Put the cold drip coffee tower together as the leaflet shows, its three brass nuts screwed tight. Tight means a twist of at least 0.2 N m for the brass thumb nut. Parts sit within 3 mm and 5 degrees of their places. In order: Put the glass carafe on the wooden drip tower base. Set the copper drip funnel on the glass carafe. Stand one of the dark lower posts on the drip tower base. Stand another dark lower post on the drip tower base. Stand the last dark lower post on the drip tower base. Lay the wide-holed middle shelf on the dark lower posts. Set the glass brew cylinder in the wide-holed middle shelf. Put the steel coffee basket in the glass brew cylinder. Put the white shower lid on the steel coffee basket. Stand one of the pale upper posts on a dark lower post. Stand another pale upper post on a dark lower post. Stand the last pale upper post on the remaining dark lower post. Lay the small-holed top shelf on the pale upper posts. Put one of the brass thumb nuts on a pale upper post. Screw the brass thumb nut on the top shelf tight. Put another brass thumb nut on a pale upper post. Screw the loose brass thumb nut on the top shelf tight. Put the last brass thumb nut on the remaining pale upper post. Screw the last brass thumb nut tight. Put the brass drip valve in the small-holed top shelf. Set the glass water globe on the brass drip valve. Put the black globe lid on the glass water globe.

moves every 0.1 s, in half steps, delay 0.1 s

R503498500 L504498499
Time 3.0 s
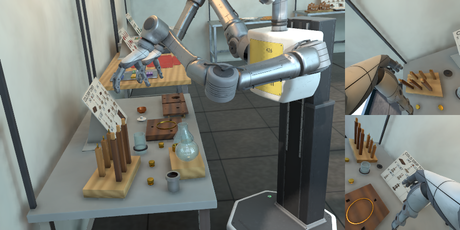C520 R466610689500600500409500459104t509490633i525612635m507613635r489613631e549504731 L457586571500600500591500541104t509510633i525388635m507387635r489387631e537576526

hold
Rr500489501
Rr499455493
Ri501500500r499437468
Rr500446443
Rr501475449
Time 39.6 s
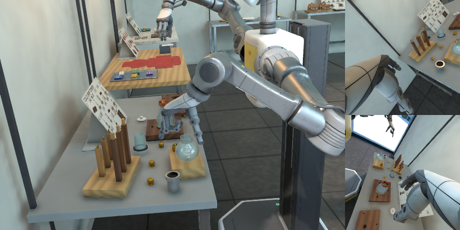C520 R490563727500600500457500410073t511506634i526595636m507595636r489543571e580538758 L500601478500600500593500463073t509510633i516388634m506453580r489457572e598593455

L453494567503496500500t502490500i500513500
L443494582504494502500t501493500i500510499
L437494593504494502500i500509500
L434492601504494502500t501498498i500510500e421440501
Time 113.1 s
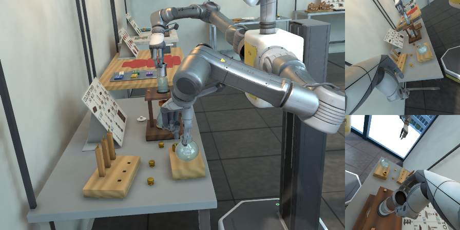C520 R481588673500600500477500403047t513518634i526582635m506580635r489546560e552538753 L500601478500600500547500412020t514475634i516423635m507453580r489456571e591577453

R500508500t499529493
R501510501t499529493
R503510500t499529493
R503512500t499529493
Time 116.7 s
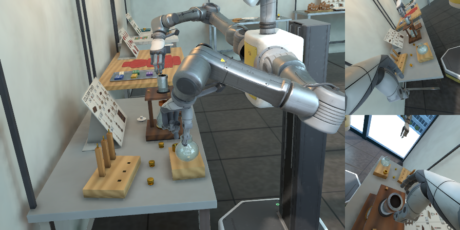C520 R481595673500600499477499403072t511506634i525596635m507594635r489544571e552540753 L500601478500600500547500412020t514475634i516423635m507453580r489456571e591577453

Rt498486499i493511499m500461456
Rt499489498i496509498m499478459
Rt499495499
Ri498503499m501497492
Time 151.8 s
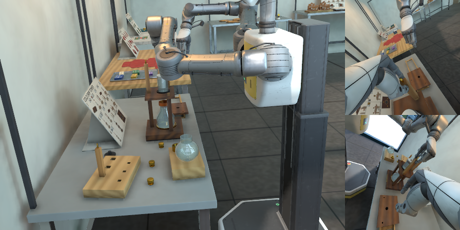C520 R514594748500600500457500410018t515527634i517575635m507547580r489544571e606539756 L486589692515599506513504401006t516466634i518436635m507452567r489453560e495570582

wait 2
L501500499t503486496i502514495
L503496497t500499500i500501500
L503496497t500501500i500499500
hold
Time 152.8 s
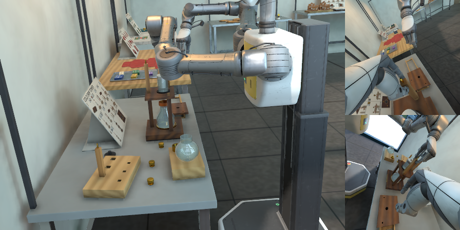C520 R514594748500600500457500410018t515527634i517575635m507547580r489544571e606539756 L486588692516599506514504401010t515469634i518433635m507452568r489453560e495570582

L500438492m500501508
L498430486t499503500m500500506r500501506
L492438474m500500507r500501506
L483454458m500500506r500501505e495468477
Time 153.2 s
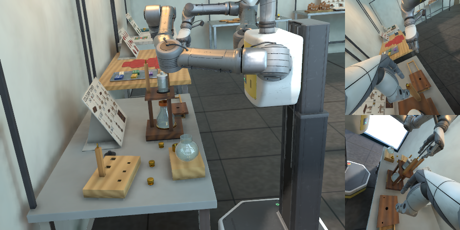C520 R514594748500600500457500410018t515527634i517575635m507547580r489544571e606539756 L485575690516599506514504401021t514476634i517424635m507452574r489455566e496562583

L475470438m500500502r500502504
L467484421m500500502r500501502
L459498404m500500502
L455508394m500500502
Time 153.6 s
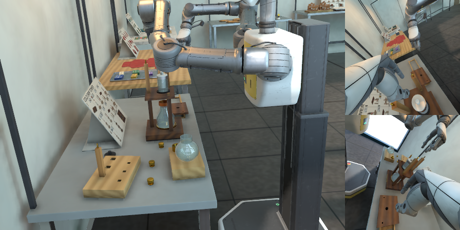C520 R514594748500600500457500410018t515527634i517575635m507547580r489544571e606539756 L479570676515599506514504401021t514475634i517423635m507452578r489457571e493559573

L454516387m500500501
L454522387
L454524387
L454526387
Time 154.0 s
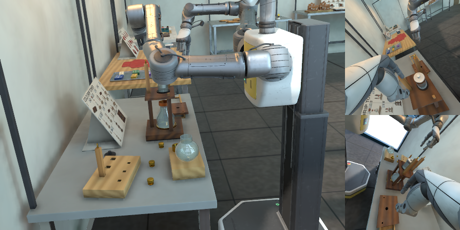C520 R514594748500600500457500410018t515527634i517575635m507547580r489544571e606539756 L468574653515599507514504401021t514475634i517423635m507452580r489457571e490566554

L456526387
L455526386
L458526386499494499500
L457526384499484501500
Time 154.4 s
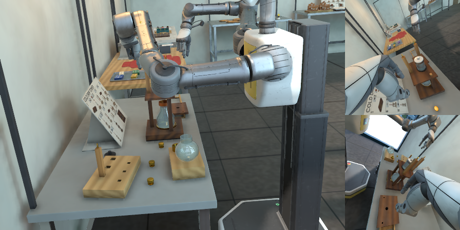C520 R514594748500600500457500410018t515527634i517575635m507547580r489544571e606539756 L458579629516599507515504401021t514475634i517423635m507452580r489457571e491572537

L458528386499472501500e524522414
L456530387499462499500e528520416
L458532388499452499500e533522416
L456536390500446500500e539524416
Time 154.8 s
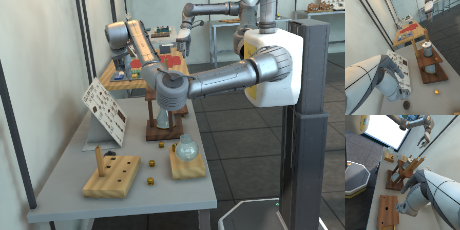C520 R514594748500600500457500410018t515527634i517575635m507547580r489544571e606539756 L448586605514599510537504407021t514475634i517423635m507452580r489457571e496578518

L456542393500442500500e540528426
L453546395500440500500
L452550400500440500500
L452556402500438500500
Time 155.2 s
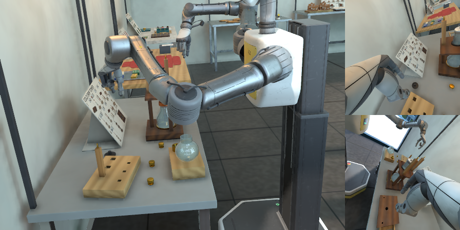C520 R514594748500600500457500410018t515527634i517575635m507547580r489544571e606539756 L437595582509598515573504432021t514475634i517423635m507452580r489457571e505583501

L452560408499438501500
L453564412499442501500
L454568420499446501500
L458568430499452501500
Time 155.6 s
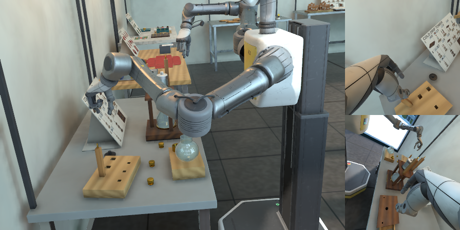C520 R514594748500600500457500410018t515527634i517575635m507547580r489544571e606539756 L426609562502598518595503470021t514475634i517423635m507452580r489457571e512591493

L469564447499466501500
L480558464499482501500
L491552481499492501500
L496542493
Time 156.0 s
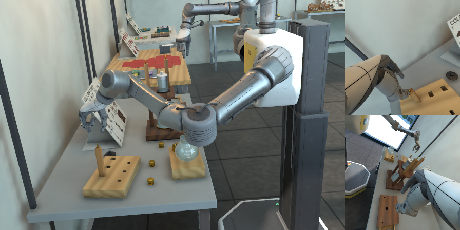C520 R514594748500600500457500410018t515527634i517575635m507547580r489544571e606539756 L419622552498598517600503491021t514475634i517423635m507453580r489457571e515598492

L501524499
hold
hold
hold
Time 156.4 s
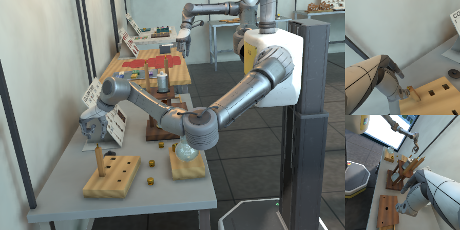C520 R514594748500600500457500410018t515527634i517575635m507547580r489544571e606539756 L419627552498599517600504492021t514475634i517423635m507453580r489457571e517601492

L501498499
hold
L500498500
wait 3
L503516497
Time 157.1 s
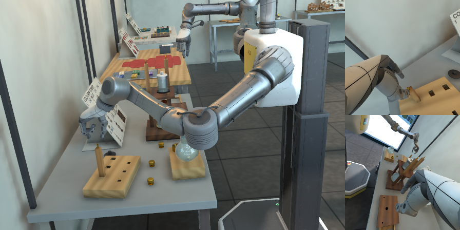C520 R514594748500600500457500410018t515527634i517575635m507547580r489544571e606539756 L419627552498599517600504492021t514475634i517423635m507453580r489457571e516601492

L506532497
L506542497501502501500
L503542497
L503538497
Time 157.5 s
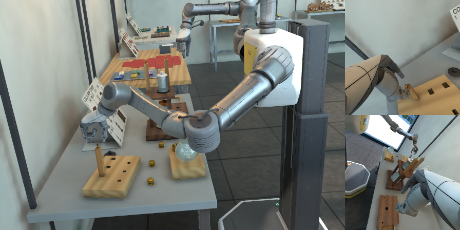C520 R514594748500600500457500410018t515527634i517575635m507547580r489544571e606539756 L419632552497598517600504491021t514475634i517423635m507452580r489457571e518604492

L501530499
L501524499
L501516499
hold
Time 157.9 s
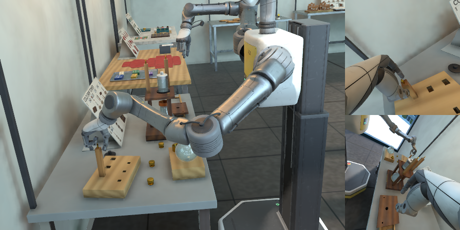C520 R514594748500600500457500410018t515527634i517575635m507547580r489544571e606539756 L419640552497598517600504491021t514475634i517423635m507452580r489457571e519608493

hold
hold
L503502497t500497500i499503500
L501504499t501495500i500505500
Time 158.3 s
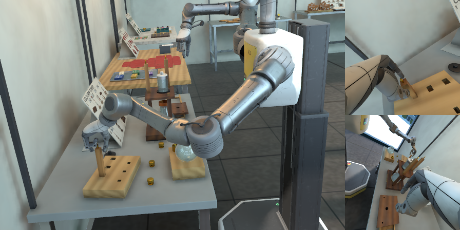C520 R514594748500600500457500410018t515527634i517575635m507547580r489544571e606539756 L419641552497598517600504491021t514475634i517424635m507452580r489457571e519609493

L501504499i500505500
Lt501496500i500505500
Lt501497500i500505500
Lt501497500i500505500
